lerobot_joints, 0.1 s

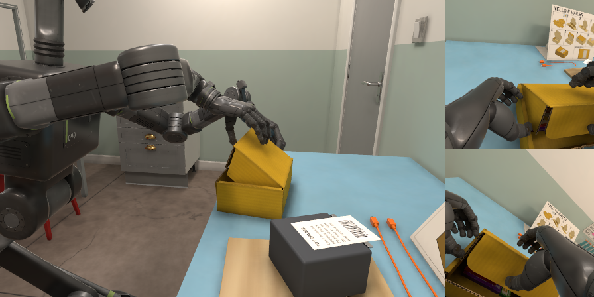R joints 112 11 -96 104 46 -100 105, 549 11 142, 34 -9 -94, 90 -24 35, 65, tips 15 5 125, 21 84 125, 4 86 125, -12 82 122, -27 84 109. L joints 58 35 -32 94 71 -67 45, 593 111 87, -11 -70 -70, -99 11 6, 49, tips 16 -15 124, 21 -79 125, 4 -79 125, -13 -80 122, -28 -82 110. Torso joints 181. Base. Camera 508 -766 356, -4 96 -29, 100 4 0
{"right_j1.pos": 111.9, "right_j2.pos": 10.6, "right_j3.pos": -96.5, "right_j4.pos": 104.3, "right_j5.pos": 45.5, "right_j6.pos": -100.3, "right_j7.pos": 105.3, "right_grip.pos": 67, "right_thumb_x.pos": 15.0, "right_thumb_y.pos": 5.3, "right_thumb_z.pos": 124.8, "right_index_x.pos": 21.1, "right_index_y.pos": 84.3, "right_index_z.pos": 125.2, "right_middle_x.pos": 3.9, "right_middle_y.pos": 86.0, "right_middle_z.pos": 125.4, "right_ring_x.pos": -12.4, "right_ring_y.pos": 82.3, "right_ring_z.pos": 121.6, "right_little_x.pos": -27.1, "right_little_y.pos": 84.4, "right_little_z.pos": 108.8, "left_j1.pos": 58.5, "left_j2.pos": 35.0, "left_j3.pos": -32.1, "left_j4.pos": 94.3, "left_j5.pos": 70.8, "left_j6.pos": -67.2, "left_j7.pos": 44.8, "left_grip.pos": 51, "left_thumb_x.pos": 15.9, "left_thumb_y.pos": -15.0, "left_thumb_z.pos": 124.3, "left_index_x.pos": 21.3, "left_index_y.pos": -79.2, "left_index_z.pos": 125.2, "left_middle_x.pos": 3.8, "left_middle_y.pos": -79.3, "left_middle_z.pos": 125.3, "left_ring_x.pos": -12.6, "left_ring_y.pos": -79.8, "left_ring_z.pos": 121.6, "left_little_x.pos": -27.5, "left_little_y.pos": -81.6, "left_little_z.pos": 109.5, "t1.pos": 181.3, "forward.pos": 0.0, "left.pos": 0.0, "turn_left.pos": 0.0}

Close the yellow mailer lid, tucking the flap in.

{"right_j1.pos": 111.9, "right_j2.pos": 9.3, "right_j3.pos": -100.9, "right_j4.pos": 105.8, "right_j5.pos": 37.5, "right_j6.pos": -102.3, "right_j7.pos": 109.0, "right_grip.pos": 50, "right_thumb_x.pos": 15.2, "right_thumb_y.pos": 11.0, "right_thumb_z.pos": 124.9, "right_index_x.pos": 21.2, "right_index_y.pos": 84.0, "right_index_z.pos": 125.2, "right_middle_x.pos": 3.9, "right_middle_y.pos": 85.8, "right_middle_z.pos": 125.4, "right_ring_x.pos": -12.5, "right_ring_y.pos": 82.0, "right_ring_z.pos": 121.6, "right_little_x.pos": -27.2, "right_little_y.pos": 84.5, "right_little_z.pos": 108.8, "left_j1.pos": 57.8, "left_j2.pos": 35.1, "left_j3.pos": -32.3, "left_j4.pos": 94.4, "left_j5.pos": 70.3, "left_j6.pos": -66.8, "left_j7.pos": 44.1, "left_grip.pos": 55, "left_thumb_x.pos": 0.4, "left_thumb_y.pos": -11.9, "left_thumb_z.pos": 123.0, "left_index_x.pos": 21.3, "left_index_y.pos": -79.4, "left_index_z.pos": 125.2, "left_middle_x.pos": 3.8, "left_middle_y.pos": -79.9, "left_middle_z.pos": 125.2, "left_ring_x.pos": -12.6, "left_ring_y.pos": -79.9, "left_ring_z.pos": 121.7, "left_little_x.pos": -27.6, "left_little_y.pos": -81.7, "left_little_z.pos": 109.5, "t1.pos": 180.7, "forward.pos": 0.1, "left.pos": 0.1, "turn_left.pos": 0.0}
